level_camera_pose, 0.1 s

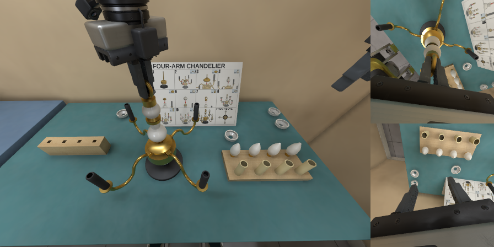R 351 119 244, 8 98 20, -94 14 -32, 64. L -85 146 242, 0 100 0, 65 0 76, 8. Base. Head 0 46. Camera 475, 0 72 70, 100 0 0
R588530311508598520406514468064 L479536311500600500565500576008 B500500500 E500500

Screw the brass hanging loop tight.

L479536310500600499593501537000 E501499
